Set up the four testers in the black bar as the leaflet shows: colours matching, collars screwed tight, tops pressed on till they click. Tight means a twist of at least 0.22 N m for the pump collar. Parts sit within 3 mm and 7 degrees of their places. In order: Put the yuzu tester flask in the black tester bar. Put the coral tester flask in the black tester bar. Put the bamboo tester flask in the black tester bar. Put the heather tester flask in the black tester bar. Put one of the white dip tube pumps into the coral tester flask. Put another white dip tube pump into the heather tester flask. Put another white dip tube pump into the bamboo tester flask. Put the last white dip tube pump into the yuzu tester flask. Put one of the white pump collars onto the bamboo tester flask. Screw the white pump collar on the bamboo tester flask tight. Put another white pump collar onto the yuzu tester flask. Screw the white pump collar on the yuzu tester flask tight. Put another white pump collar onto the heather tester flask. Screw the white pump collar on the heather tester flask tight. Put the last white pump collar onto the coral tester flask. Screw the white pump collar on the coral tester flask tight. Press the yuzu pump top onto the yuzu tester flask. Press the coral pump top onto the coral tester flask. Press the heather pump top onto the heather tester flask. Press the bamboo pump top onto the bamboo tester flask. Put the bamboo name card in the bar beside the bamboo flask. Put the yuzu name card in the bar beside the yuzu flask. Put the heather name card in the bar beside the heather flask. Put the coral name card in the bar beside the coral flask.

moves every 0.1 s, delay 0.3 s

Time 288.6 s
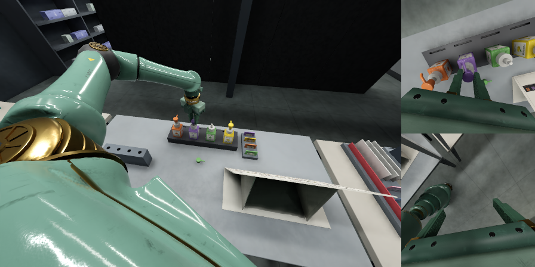C549 R636554167500600500577500436110e610518232 L492621376502600500578499437024e432538345 E539549

L500493499500501500500
L501483499
L501478495500503500500e495488498
L503479486500506500500
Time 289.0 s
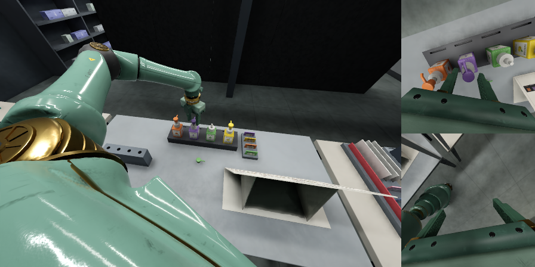C549 R636554167500600500577500436110e610518232 L492621376501600500578499437045e432538345 E539549

L504490476500509500500
L505506469500511500500
L506517463500514500500
L508522458500516500500
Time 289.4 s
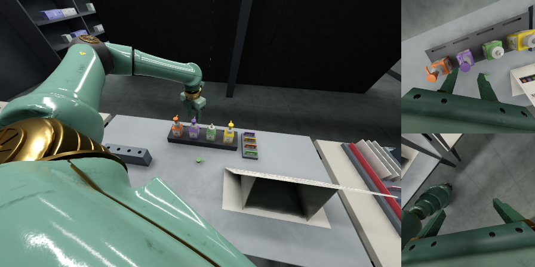C549 R636554167500600500577500436110e610518232 L493613371501600500573499432045e430533344 E539549

L508525456500518500500
L508528456499519500500
L507531462499518500500
L505536472500515500500
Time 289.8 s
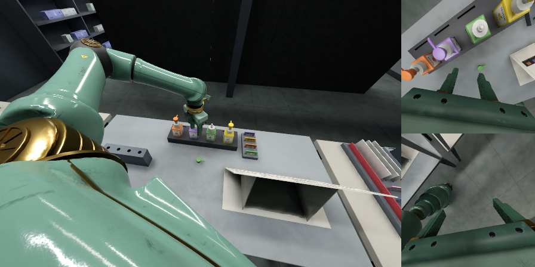C549 R636554167500600500577500436110e610518232 L496620355501600501557500418045e429535344 E539549

L502534482500511500500
L501528492500508500500e511512502
L500517497e507506501
L499507499500502500500
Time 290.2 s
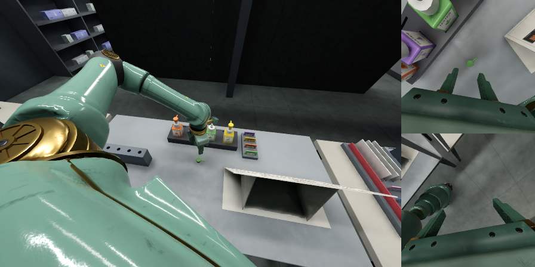C549 R636554167500600500577500436110e610518232 L498635340500600500535500406045e435542345 E539549

hold
L500500500
hold
L500505500
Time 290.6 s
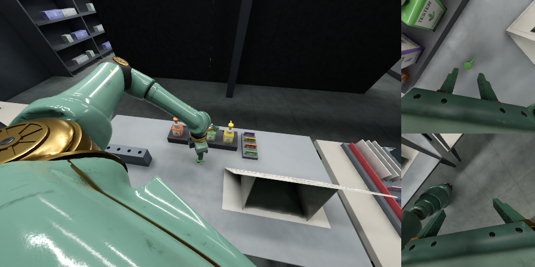C549 R636554167500600500577500436110e610518232 L498642339500600500529500404045e439546346 E539549

L499513501500500499500
L498522501
L498528500
L498527500
L499522500
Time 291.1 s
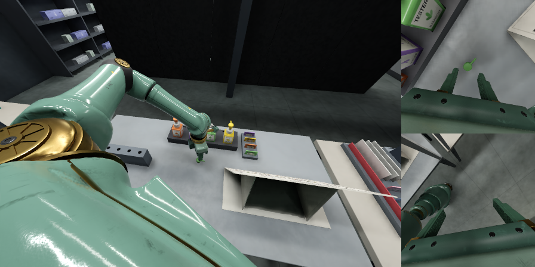C549 R636554167500600500577500436110e610518232 L498644339500600500529500404045e439547346 E539549

L500514500
hold
L500501500
hold
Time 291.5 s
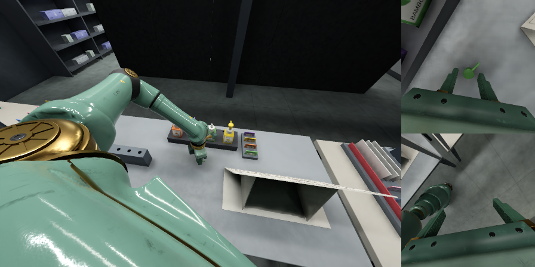C549 R636554167500600500577500436110e610518232 L498655339501600500529500404045e442554345 E539549

hold
L499499499500499500460
L499499499500499500460
L500500500500500500463
hold
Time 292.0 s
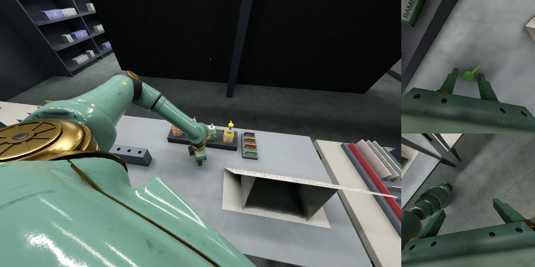C549 R636554167500600500577500436110e610518232 L498657340501600500529500404045e443555345 E539549

L500492500500498500500
L500478501501493499500
L502465503501484500500
L504455507500474500500e492473502
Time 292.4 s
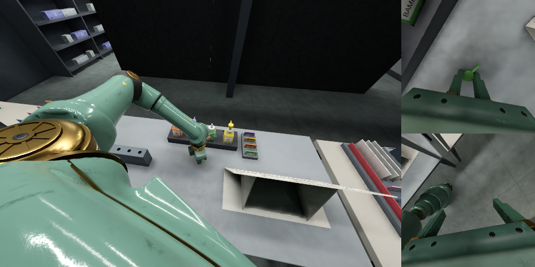C549 R636554167500600500577500436110e610518232 L498657339501600500530500405024e443555345 E539549

L506453513499466500500e493473501
L509456518499463501500
L511460524500461501500
L513465527500460500500
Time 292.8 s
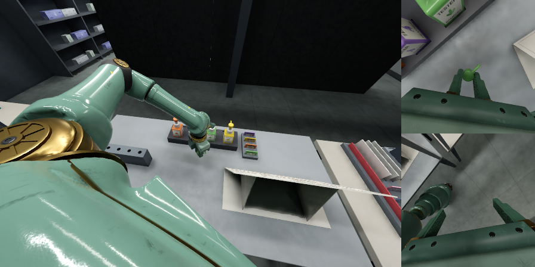C549 R636554167500600500577500436110e610518232 L499641342502600501556500417024e439547346 E539549

L514469530500461500500
L515470533500461500500
L516471533501463500500
L515473531501467500500
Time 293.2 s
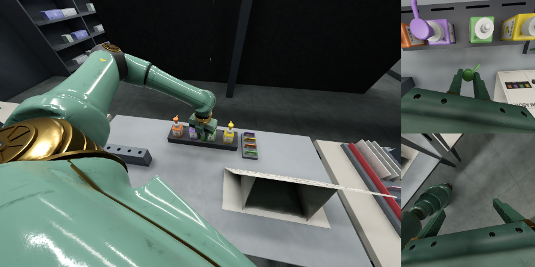C549 R636554167500600500577500436110e610518232 L504625353501600501593499463024e438538346 E539549

L514477529501472500500
L512483526500479500500e520491501
L509495520500485500500e516495500
L505510511501492500500
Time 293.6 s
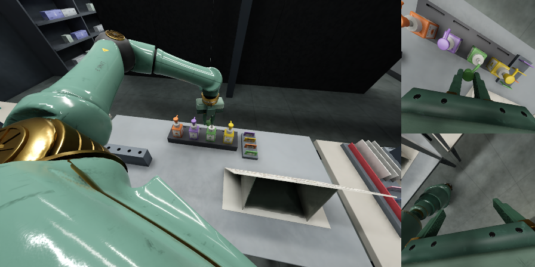C549 R636554167500600500577500436110e610518232 L511612367500600501599500515024e445532347 E539549

L501516504501497500500
hold
hold
hold
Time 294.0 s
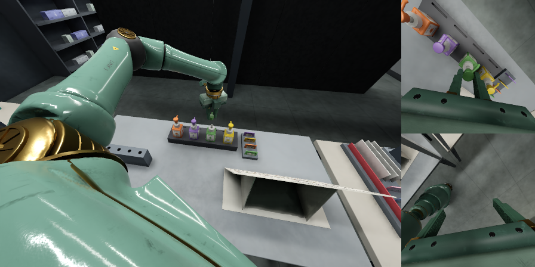C549 R636554167500600500577500436110e610518232 L514613374499600501594500534024e452531347 E539549

L500501499
L501503498
L501504497
L501504496500500499500
L502504496
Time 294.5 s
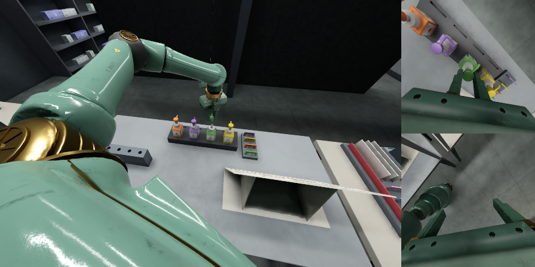C549 R636554167500600500577500436110e610518232 L514614374500600501594500534024e452532347 E539549

L502504496499500499500
L502504496
L501505498500500499500
L500505499
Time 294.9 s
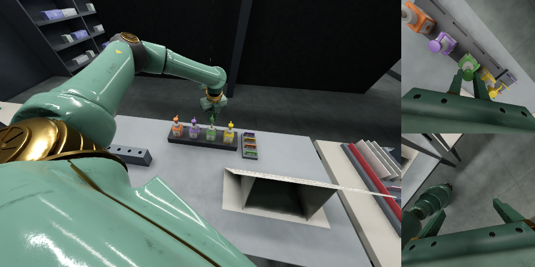C549 R636554167500600500577500436110e610518232 L515616372501600501594499534024e452533347 E539549

L499505499
L499505500
L499506500
L500505500
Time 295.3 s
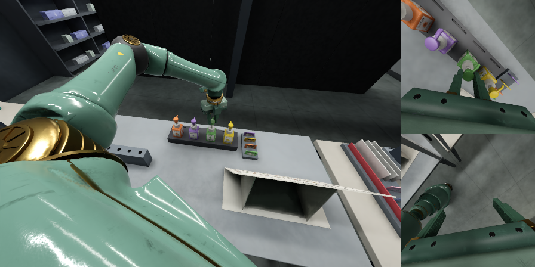C549 R636554167500600500577500436110e610518232 L516619372502600501594498534024e453534347 E539549

L500505500
L500505499
L499505499
hold
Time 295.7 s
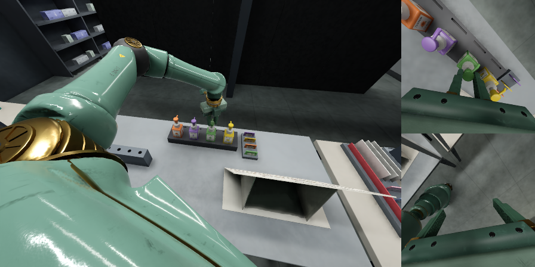C549 R636554167500600500577500436110e610518232 L515621372502600500594498534024e453536347 E539549

hold
L500500500
hold
hold
hold
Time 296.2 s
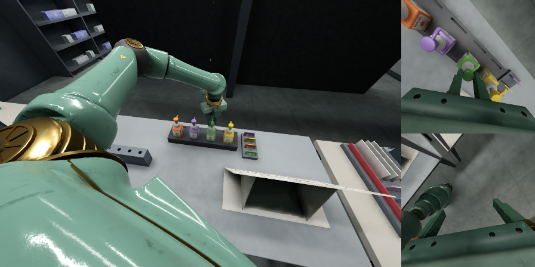C549 R636554167500600500577500436110e610518232 L516622372502600501594498534024e453536348 E539549

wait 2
L499497500
L499495500
L500495500
hold
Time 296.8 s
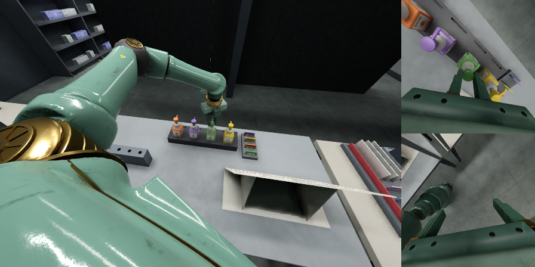C549 R636554167500600500577500436110e610518232 L516622371501600500594499534024e453536347 E539549

hold
hold
L500502500
L500504500
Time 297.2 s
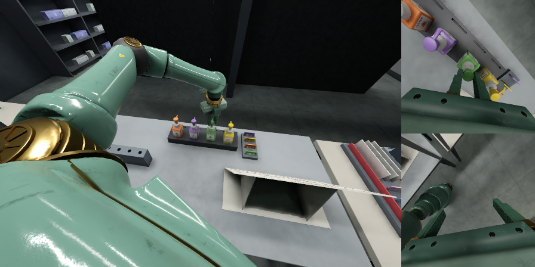C549 R636554167500600500577500436110e610518232 L515620371502600500594498534024e453535347 E539549

L500503500
L500501500
hold
hold
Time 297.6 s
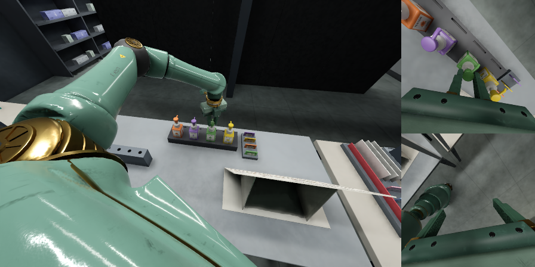C549 R636554167500600500577500436110e610518232 L516621371501600500594499534024e453536347 E539549

L500500500500500500517
hold
hold
hold
L499493499500501500500
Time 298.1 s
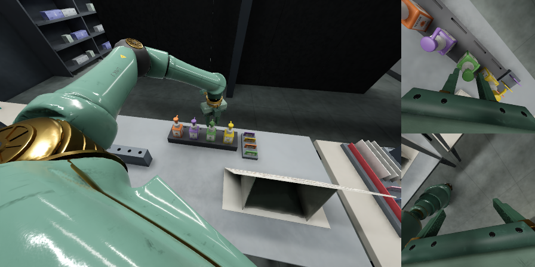C549 R636554167500600500577500436110e610518232 L516622372501600500594499534040e453536347 E539549

L499482499500502500500
L495474498499508499500
L489473496497516499500
L480479494495523499500
L472488491494529500500
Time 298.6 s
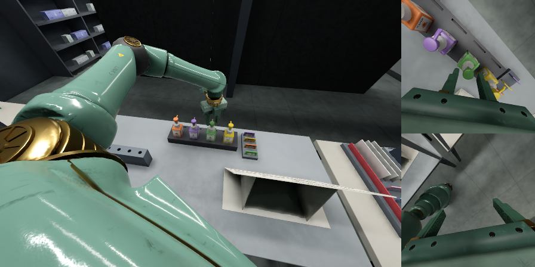C549 R636554167500600500577500436110e610518232 L515620371501600500594499533041e452534347 E539549

L467494489494532500500
L465497489494534501500
L465498489494535502500
L465499490494535503500
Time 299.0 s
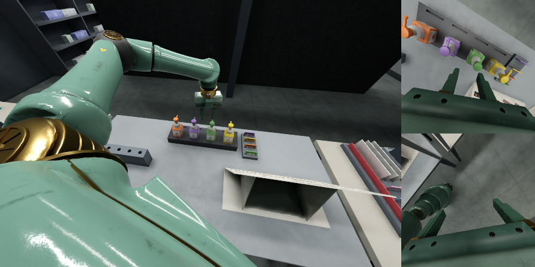C549 R636554167500600500577500436110e610518232 L508609369502600494600498501041e442532346 E539549

L464499490494535504500
L462499490494535504500
L462498490495533504500e480500493
L463498491496530505500
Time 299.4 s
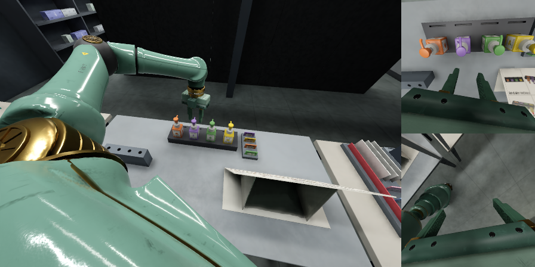C549 R636554167500600500577500436110e610518232 L493608365495599487588498452041e431534344 E539549

L467498492497525505500
L473499493498519504500
L481499496499512502500
L491500498
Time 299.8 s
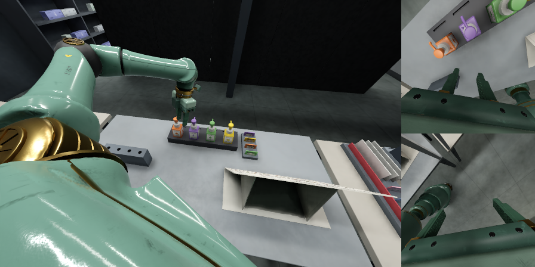C549 R636554167500600500577500436110e610518232 L477607361483598487555498416041e422534341 E539549

hold
hold
hold
B501499495
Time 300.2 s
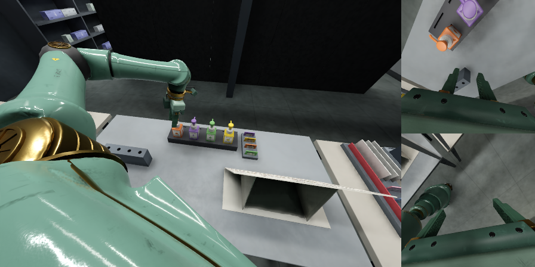C549 R636554167500600500577500436110e610518232 L469607359477597489538499407041e416536338 E539549

B503495482
B507490465
B510486450
B511484442
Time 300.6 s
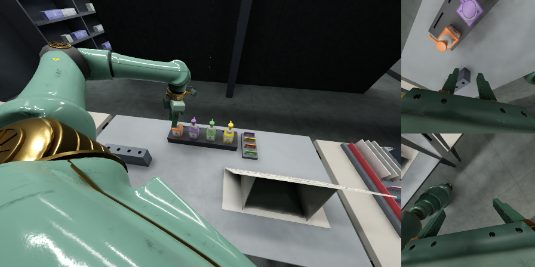C549 R636554167500600500577500436110e611518232 L469607359477597489538499408041e416536338 E539549

B510484440
B509486446
B508490460
B505494478
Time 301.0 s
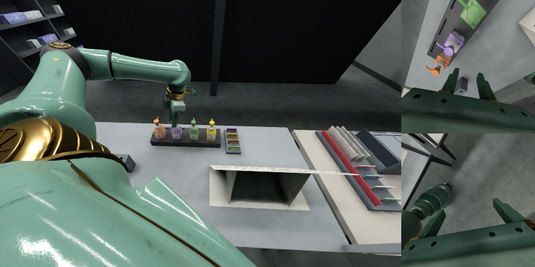C549 R636554167500600500577500436110e610518232 L468607359477597489538499408041e416536338 E539549

B503496487
B507494482
B514489467
B519484454
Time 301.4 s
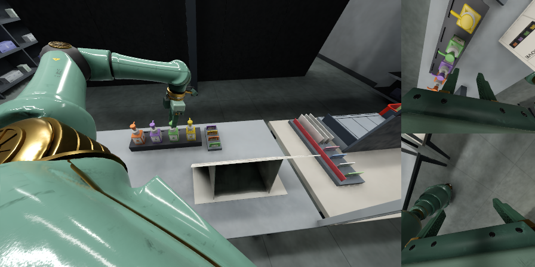C549 R635554167500600500577500436110e610518232 L468607359477597489538499408041e416536338 E539549

B522481446
B523480443
B520482448
L498499499 B516486458
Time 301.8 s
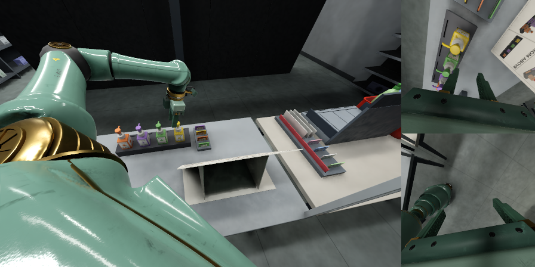C549 R636554167500600500577500436110e611518232 L469607359477597489538498408041e417536338 E539549

B511491474
hold
hold
hold
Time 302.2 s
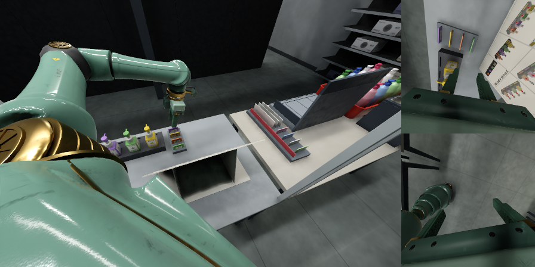C549 R635554167500600500577500436110e610518232 L468607359477597489538499408041e416536338 E539549

hold
hold
hold
hold
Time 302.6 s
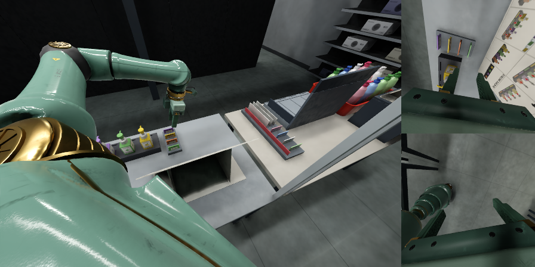C549 R636554167500600500577500436110e611518232 L469607359477597489538499408041e417536338 E539549

L499510499500500500481
L500521499
L500530500501501500500
L499536500
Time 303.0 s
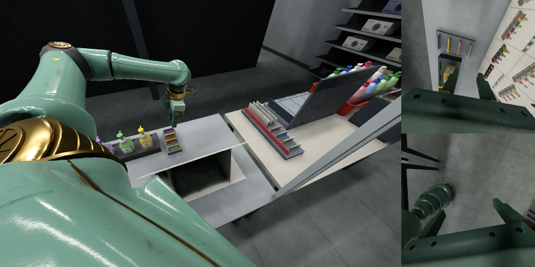C549 R636554167500600500577500436110e610518232 L469607359477597489538499408041e416536338 E539549

L499541499501502500500
L499543499
L499543499501501499500
L500541500501501499500
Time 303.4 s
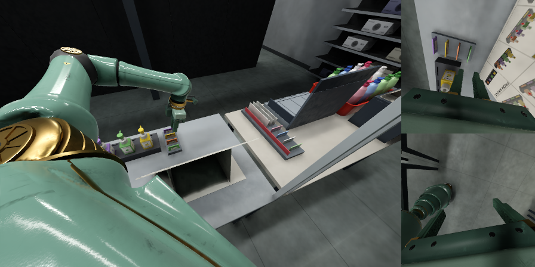C549 R636554167500600500577500436110e610518232 L468619359476597490538499407022e419539340 E539549

L500538499
L499533499
L499526500
L500519500e508506502
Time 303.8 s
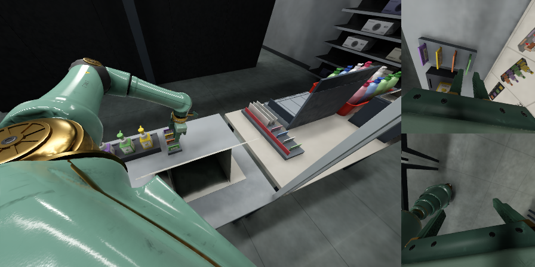C549 R636554167500600500577500436110e610518232 L468638359476597490536500407022e424546342 E539549

L500510500
L500503500
hold
hold
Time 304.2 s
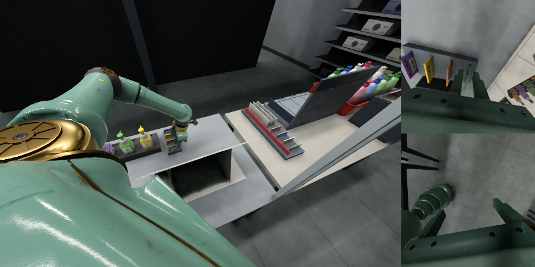C549 R636554167500600500577500436110e610518232 L468649359476597490535499407022e429552343 E539549

hold
hold
L501499500
hold
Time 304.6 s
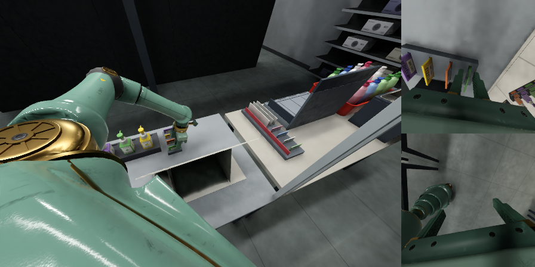C549 R636554167500600500577500436110e610518232 L468651359477597491535500406022e429552343 E539549

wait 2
L500500499500501500478
hold
L500500500500500500500
hold
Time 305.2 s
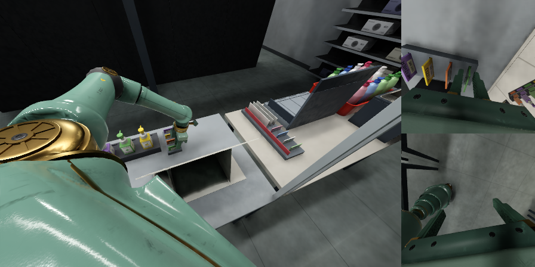C549 R636554167500600500577500436110e610518232 L469651359477597491535500406022e429551343 E539549

L500494500
L500484499
L498473502
L495465507
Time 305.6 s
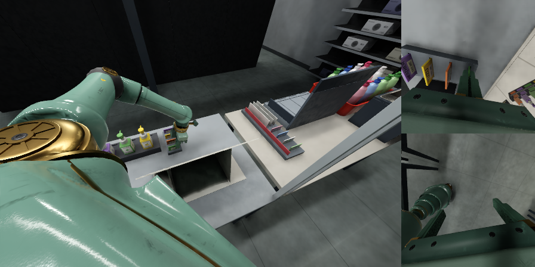C549 R636554167500600500577500436110e610518232 L469651359477597491535500406003e429552343 E539549

L489466514
L481475524
L475485532
L471493538
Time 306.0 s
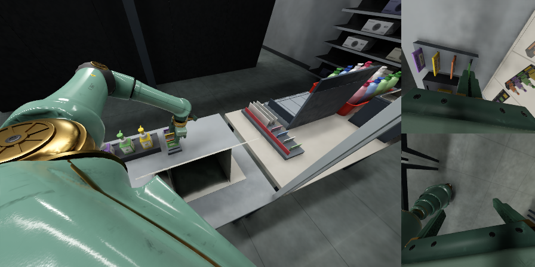C549 R636554167500600500577500436110e610518232 L468640360477597492535500406003e424547342 E539549

L468497539
L465498537
L460499531
L455498521e488499494
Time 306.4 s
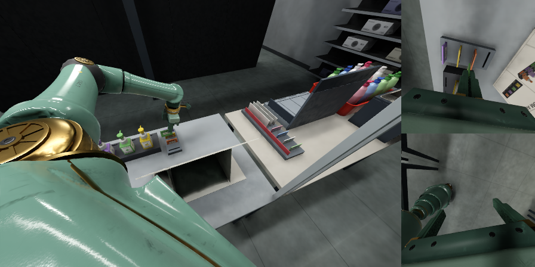C549 R636554167500600500577500436110e610518232 L458633373477597491535499406003e420545340 E539549

L451498508e480495489
L449498496
L451498485
L453498477
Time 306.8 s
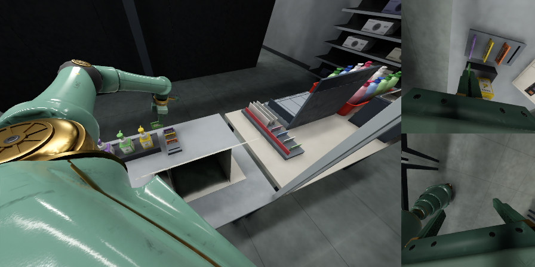C549 R636554167500600500577500436110e610518232 L441632386477597491535499406003e417545338 E539549

L457499475
L463499477
L469502480499500500500
L475508484
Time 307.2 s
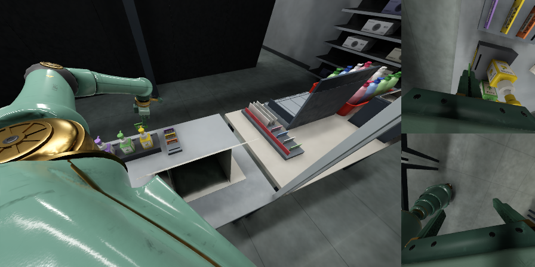C549 R636554167500600500577500436110e610518232 L420632381477597492535500406003e403544329 E539549

L483513490
L491517495
L497515498
hold
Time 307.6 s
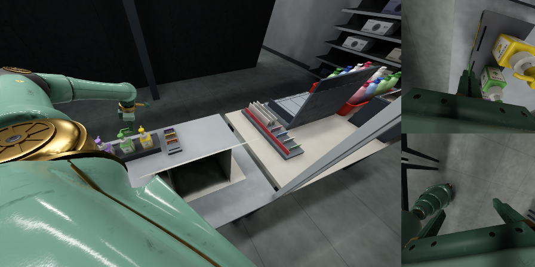C549 R636554167500600500577500436110e610518232 L406634373477597491535500406003e394543321 E539549

hold
hold
L502499493
L505499488
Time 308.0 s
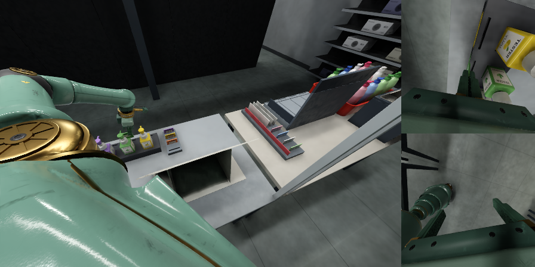C549 R636554167500600500577500436110e610518232 L404639371477597491535500406003e395543322 E539549

L504499490
hold
hold
hold
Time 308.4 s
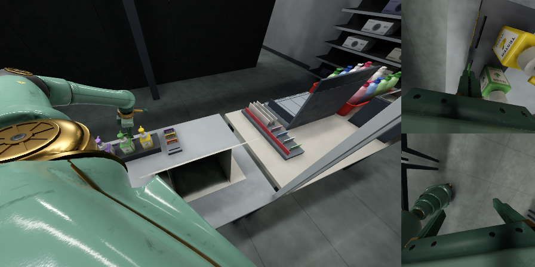C549 R636554167500600500577500436110e610518232 L405639370477597491535500406003e394543320 E539549

L500501500500501501500
L500503500499501503500
L500504500499500505500
L500505500499500505500
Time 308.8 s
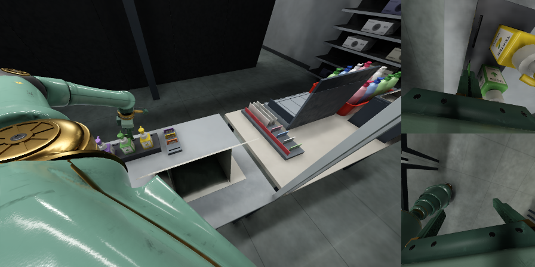C549 R636554167500600500577500436110e610518232 L405639368477597491535500406003e393543320 E539549

L500505500499500503500
L500505500
L500505500
L501504500
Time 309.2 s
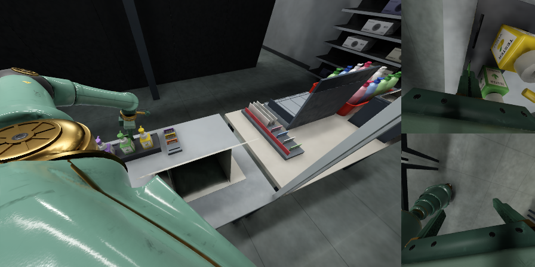C549 R636554167500600500577500436110e610518232 L406641368471595490534500406003e396544322 E539549

L502502501500500499500
L502502500501500497500
L500504499502500495500
L498505499502500495500
